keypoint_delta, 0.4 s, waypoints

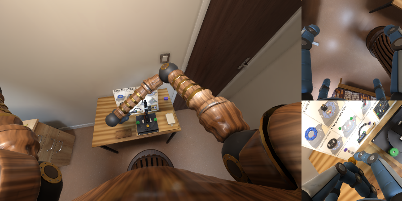R -221 786 392, 0 82 57, 1 57 -82, 0, tips 0 33 117, 20 1 183, 0 -6 151, -19 1 182. L -657 567 -194, 1 100 0, 19 -1 98, 195, tips 0 110 179, 110 0 179, 0 -110 179, -110 0 179. Base. Camera 988, 0 84 55, 100 0 0

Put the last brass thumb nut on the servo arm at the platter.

R498489516525521469516516467t500501505i491500495m500493494r508499496 L500500500 B500500500
